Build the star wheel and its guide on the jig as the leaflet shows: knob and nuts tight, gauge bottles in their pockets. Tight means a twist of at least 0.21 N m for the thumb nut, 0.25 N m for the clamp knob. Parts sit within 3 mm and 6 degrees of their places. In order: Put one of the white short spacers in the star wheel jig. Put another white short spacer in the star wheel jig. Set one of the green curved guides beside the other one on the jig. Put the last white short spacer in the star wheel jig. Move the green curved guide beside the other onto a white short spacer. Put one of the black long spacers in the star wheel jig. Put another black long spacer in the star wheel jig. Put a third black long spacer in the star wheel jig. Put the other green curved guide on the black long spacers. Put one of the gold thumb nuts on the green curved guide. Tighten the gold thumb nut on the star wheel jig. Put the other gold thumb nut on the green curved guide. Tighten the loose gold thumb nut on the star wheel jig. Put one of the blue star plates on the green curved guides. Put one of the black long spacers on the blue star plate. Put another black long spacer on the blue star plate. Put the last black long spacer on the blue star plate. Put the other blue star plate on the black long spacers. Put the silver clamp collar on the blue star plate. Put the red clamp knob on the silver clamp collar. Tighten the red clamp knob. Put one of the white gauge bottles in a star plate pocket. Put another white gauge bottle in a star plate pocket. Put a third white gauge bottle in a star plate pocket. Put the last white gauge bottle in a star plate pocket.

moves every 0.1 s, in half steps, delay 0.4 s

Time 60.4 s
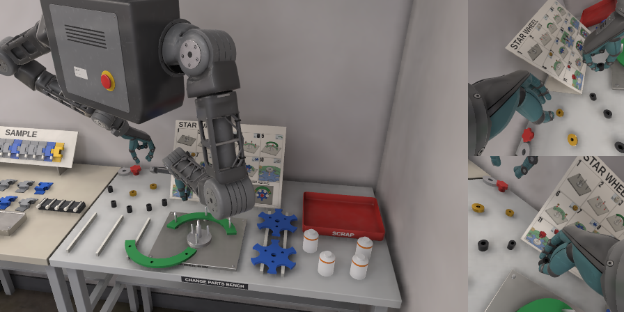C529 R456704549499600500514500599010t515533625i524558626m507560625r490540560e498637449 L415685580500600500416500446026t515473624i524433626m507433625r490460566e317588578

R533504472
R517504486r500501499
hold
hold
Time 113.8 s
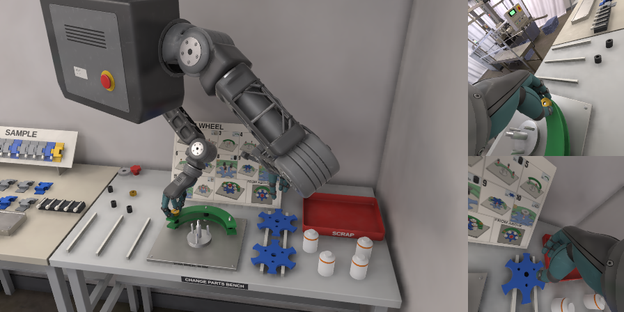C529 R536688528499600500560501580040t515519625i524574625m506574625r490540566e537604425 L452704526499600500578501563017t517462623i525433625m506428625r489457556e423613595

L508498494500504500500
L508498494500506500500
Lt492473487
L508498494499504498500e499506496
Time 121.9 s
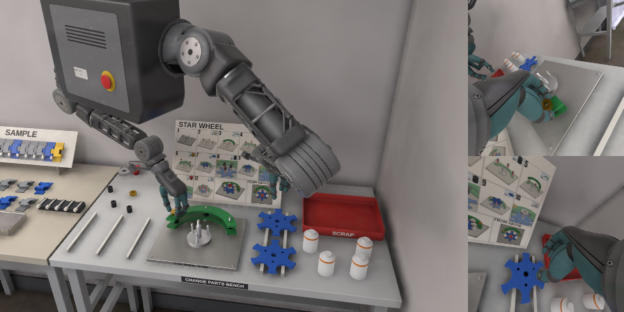C529 R536688528499600500560501580040t515519625i524574625m506574625r490540566e537604425 L449703525500600499418500558027t515471625i524432626m506428626r490460566e359625585

L502500501500502500500t501488495i499507498m500508497r500500498
L506500502501516498500t502476490i499514496m500514496r500500497
L508500502501530498500t503472488i498516495m500515495
L508498502501536498500t502477491i499512497m500510497r500500497
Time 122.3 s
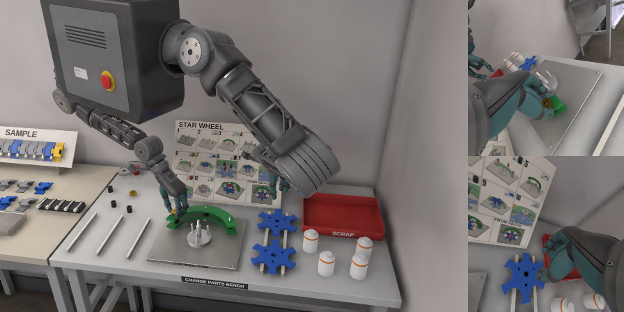C529 R536688528499600500560501580040t515519625i524574625m506574625r490540566e537604425 L449704525499600500419500558023t515466625i524429626m506428626r490460566e359625585

L508498502500538500500t501474489i498513496m500511496r500500497
L506498502500538500500t499471487i498515496m500511496
L504498501500536500500t498468484i498517494m500512495r500499497
L504498501500524500500
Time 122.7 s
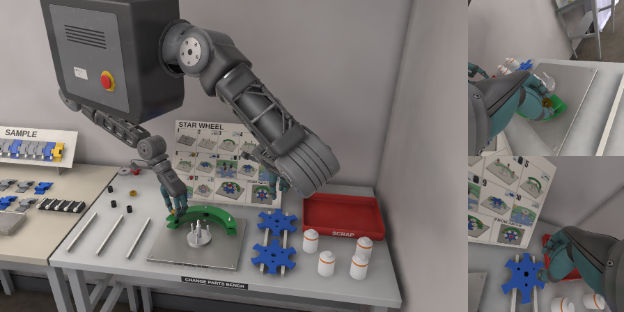C529 R536688528499600500560501580040t515519625i524574625m506574625r490540566e537604425 L450704525500600500430500571019t518465624i524431625m506432625r490460563e366624591

L502498501t495469485i498519494r500499497
Lt493470485m500511496r500499497
hold
Lt492470485r500499498
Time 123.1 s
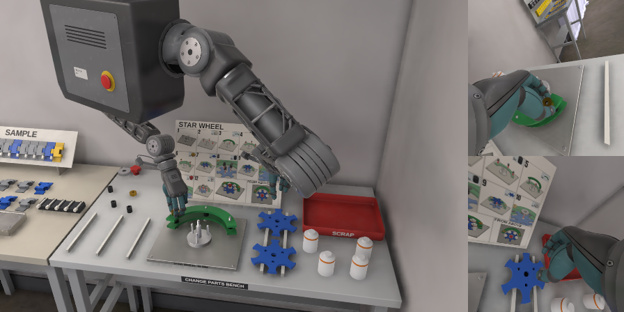C529 R536688528499600500560501580040t515519625i524574625m506574625r490540566e537604425 L451704526500600500447500585018t522464624i524430625m506433624r490459560e374621597

hold
L502498499500504500500t491470485
L502498499500506500500
L502498499500508500500t490470485
L504498501500508500500
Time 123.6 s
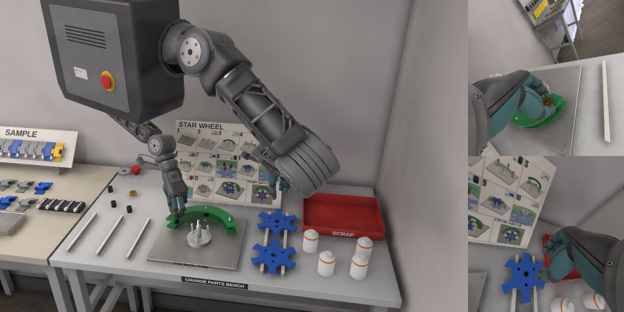C529 R536688528499600500560501580040t515519625i524574625m506574625r490540566e537604425 L451704526500600500448500586018t522464623i524430625m505433624r490457556e375621598

L506498502500508500500t491470485i497516495m501513495
L510498503501508498500
L510498503501508498500
L510498503500508500500t491471485i498515495
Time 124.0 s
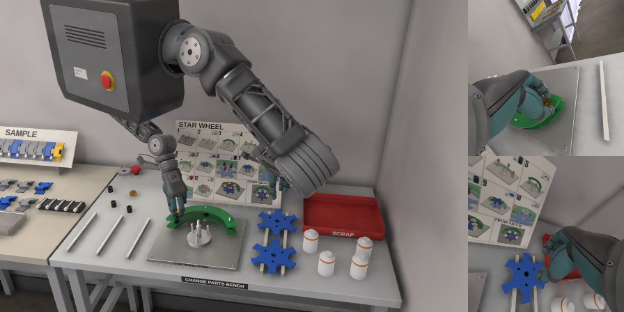C529 R536688528499600500560501580040t515519625i524574625m506574625r490540566e537604425 L450704525500600500452500588017t519464623i524433625m505431625r490457555e377620599

L510498503500508500500
L510498503501508498500
L510498503501508498500t490471486m501514495
L510498503501508498500
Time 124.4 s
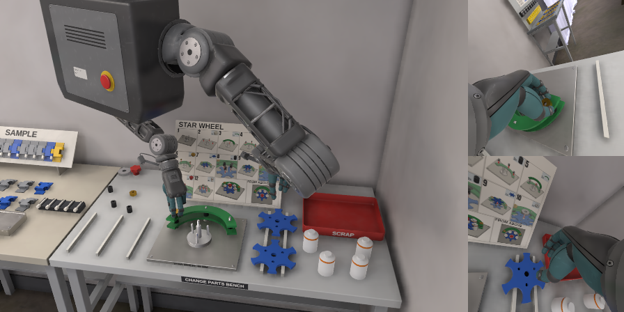C529 R536688528499600500560501580040t515519625i524574625m506574625r490540566e537604425 L450704525500600500456500590017t519464623i524433625m505431625r490457555e378620600

L509498505501508498500t489471485i498514496
L509498505502508499500
L511498505502508501500
L511498503500506500500
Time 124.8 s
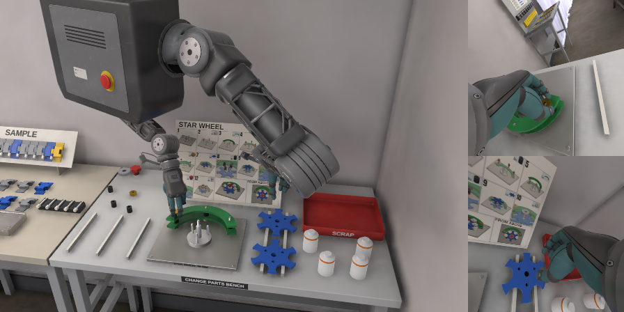C529 R536688528499600500560501580040t515519625i524574625m506574625r490540566e537604425 L450704525500600500461500592017t519464624i524433625m505431625r490457555e380619601

L509498505501504498500
L504500501500500500500
hold
hold
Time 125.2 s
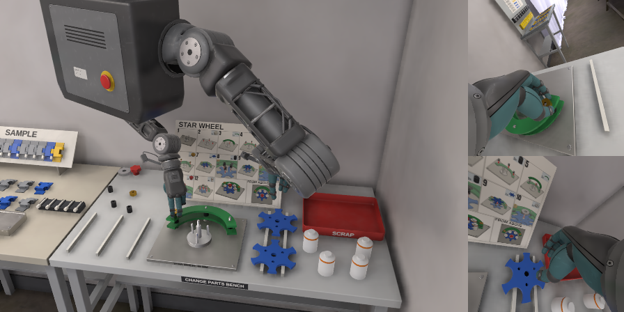C529 R536688527499600500560501580040t515519625i524574625m506574625r490540566e537604425 L450704525499600500465500594017t519464624i524433625m505431625r490457555e382619601

Lt490471486i498511497m501517494
L511498503t491472486i499506498m500518493
L504500501500500500500
hold
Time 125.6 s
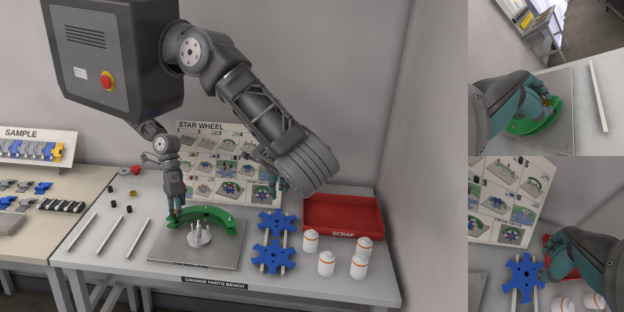C529 R536688528499600500560501580040t515519625i524574625m506574625r490540566e537604425 L449704525498600499464500593014t516463623i524438624m506429625r490457555e382619601

hold
L510500501t495473487i499501499
hold
L512498502t497486494m500510497
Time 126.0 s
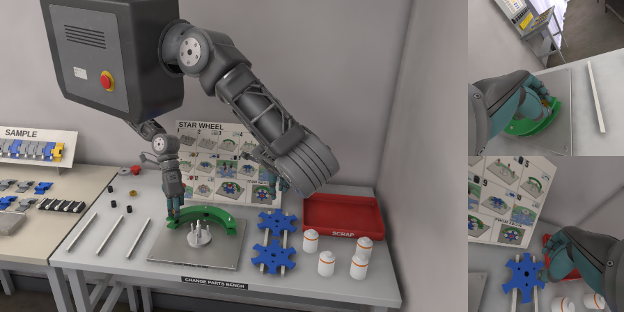C529 R536688528499600500560501580040t515519625i524574625m506574625r490540566e537604425 L448704525498600499464500593013t513462623i524441623m507428625r490457555e381619601

L516498503t500500499i500501500m500501500
L518498503501502496500t500502500i501499500m500498500
Lt499503500i501496501m500496500
Lt498513500i500489501m500490500r500501503
Lt499516500i500486502m500494500r500502506
